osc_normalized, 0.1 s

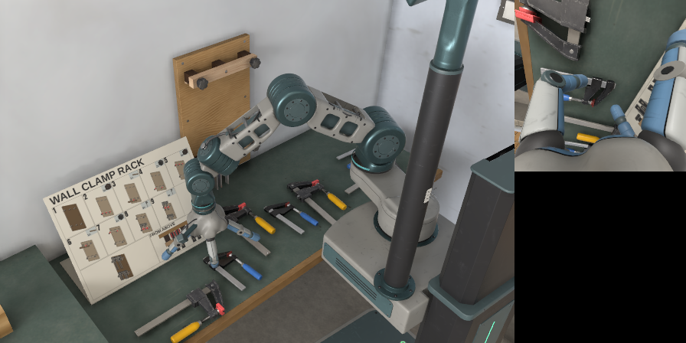R 379 375 56, -2 -7 -100, 93 -38 1, 64, tips 0 -42 158, 124 0 138, 0 41 157, -124 0 138. Base. Camera -533 855 1119, 65 -45 -61, -57 -82 0

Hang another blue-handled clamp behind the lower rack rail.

[-0.003, 0.002, -0.014, 0.000, 0.000, 0.000, 0.20, 0.000, 0.000, 0.000, 0.000, 0.000, 0.000, 0.000, 0.000, 0.000, 0.000, 0.000, 0.000, 0.000, 0.000, 0.000]
